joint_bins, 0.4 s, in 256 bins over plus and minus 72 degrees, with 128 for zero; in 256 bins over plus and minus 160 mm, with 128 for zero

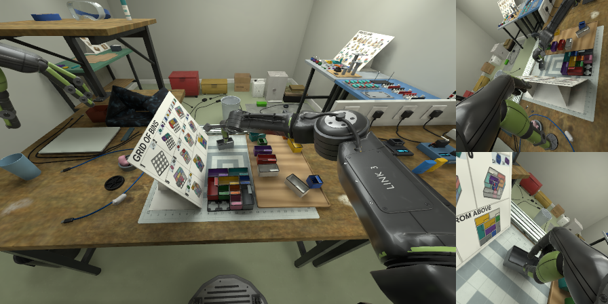R joints 94 9 -113 62 61 -42 65, 682 -9 74, 15 3 -99, 97 18 16, 3, tips 15 33 124, 16 60 126, 6 43 74, -10 40 66, -22 39 59. L joints 96 67 -43 96 108 -105 -7, 396 336 388, 0 0 -100, -69 72 0, 96, tips 15 12 123, 21 -106 124, 4 -106 125, -13 -107 122, -28 -104 102. Torso joints 467. Base. Camera 106 -1 540, 72 -3 -69, -4 -100 0

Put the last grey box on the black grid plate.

122 127 127 126 121 131 133 9 128 128 128 128 128 128 128 128 128 128 128 128 128 128 128 128 128 128 128 128 128 128 255 128 128 128 128 128 128 128 128 128 128 128 128 128 128 128 128 128 128 128
